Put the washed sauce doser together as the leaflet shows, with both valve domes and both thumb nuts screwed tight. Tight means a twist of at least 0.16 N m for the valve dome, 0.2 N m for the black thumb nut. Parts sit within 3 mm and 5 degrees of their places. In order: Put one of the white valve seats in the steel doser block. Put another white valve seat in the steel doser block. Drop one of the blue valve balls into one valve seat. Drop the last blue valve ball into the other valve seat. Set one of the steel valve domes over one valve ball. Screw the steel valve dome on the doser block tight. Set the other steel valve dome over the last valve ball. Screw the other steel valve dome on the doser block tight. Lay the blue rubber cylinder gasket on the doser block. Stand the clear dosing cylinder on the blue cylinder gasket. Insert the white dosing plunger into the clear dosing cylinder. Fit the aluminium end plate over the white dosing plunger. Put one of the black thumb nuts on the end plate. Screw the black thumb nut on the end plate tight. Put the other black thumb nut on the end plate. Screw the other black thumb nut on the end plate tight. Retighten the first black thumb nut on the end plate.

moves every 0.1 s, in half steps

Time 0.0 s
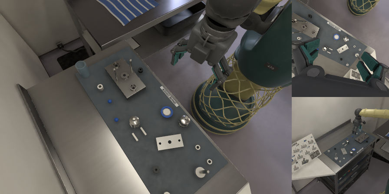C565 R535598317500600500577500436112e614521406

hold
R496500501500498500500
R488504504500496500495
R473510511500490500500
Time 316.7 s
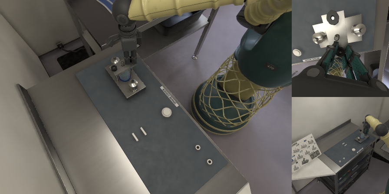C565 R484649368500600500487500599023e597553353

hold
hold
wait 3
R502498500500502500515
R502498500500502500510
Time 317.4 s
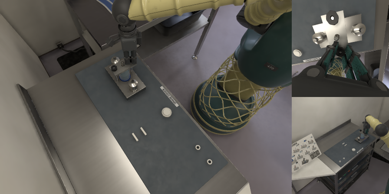C565 R484649368500600500488500599024e597553353

hold
hold
hold
hold
R500494500
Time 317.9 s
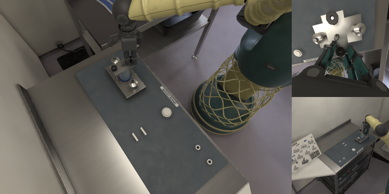C565 R484649368500600500489500599034e598553353

R500488500
R500480500
R500470500
R500462500500498500500
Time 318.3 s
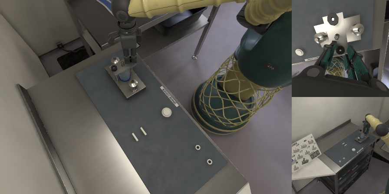C565 R484645368500600500489500599034e598552354

R500458498500494500500
R495464497500482500500
R493476493500472500500
R491486493500466500500
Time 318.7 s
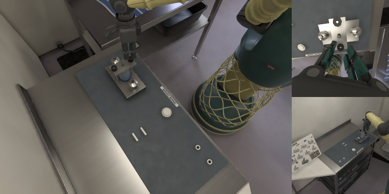C565 R483638368500600500477500597034e599549357

R489492494500464500500
R490496491500464500500
R491496493500464500500
R490498491500464500500
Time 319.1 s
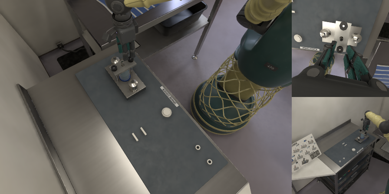C565 R481637366500600500452500588034e597546362

R490498491500464500500
R490500491500464500500
R491498493500464500500
R491498493500464500500
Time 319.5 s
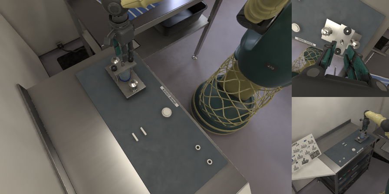C565 R478636364500600500430500571034e594544366

R491498493500464500500
R490500491498464500500
R490500491498464500500
R491498493500464500500
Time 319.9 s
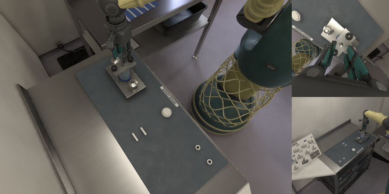C565 R476636363500600500413500550034e591542371

R491498493500464500500
R490500491500464500500
R490500491500464500500
R491500493500464500500
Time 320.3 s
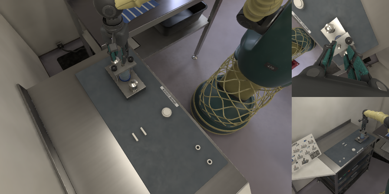C565 R474636361500600500403500524034e587541376

R491500493500464500500
R491500493500466500500
R490498491498464500500
R490498491498464500500
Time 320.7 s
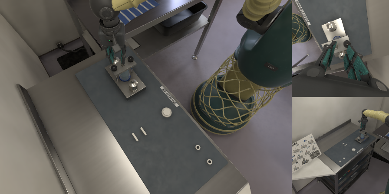C565 R472637360500600500400500497034e584540381

R491498493500464500500
R491500493500464500500
R491502493500464500500
R491502493500466502500
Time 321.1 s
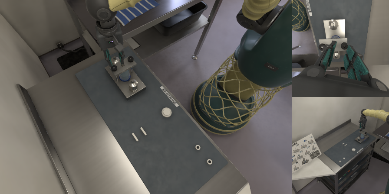C565 R470637358500600500404500470034e580540386

R491504493500464500500
R490510491500464500500
R488518492500466500500
R493530495500478500500
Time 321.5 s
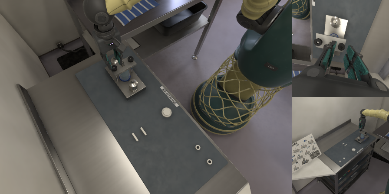C565 R467639357500600500416500446034e575540390

R497538496498490500500
R500540498
R500534500
R500524502500500500500
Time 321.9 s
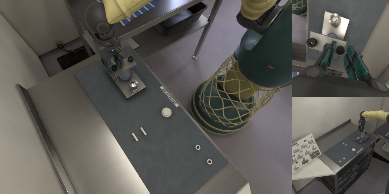C565 R467646356500600500418500443034e572542389

R502512500
R502504500
hold
hold
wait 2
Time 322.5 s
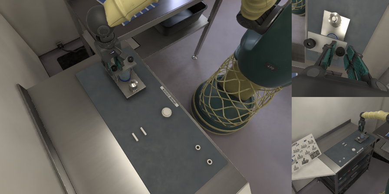C565 R467649356500600500418500443034e572543389

R502498500500500500467
hold
hold
hold
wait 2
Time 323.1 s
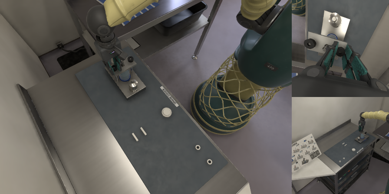C565 R467649356500600500418500443023e572543389

R500500500500516500500
R502500500500530500500
R502500500502538502500
R502500500502538500500
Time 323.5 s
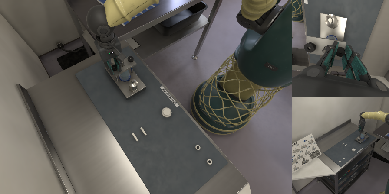C565 R467649356500600500410500457023e573543386

R502500500500526500500
hold
hold
hold
hold
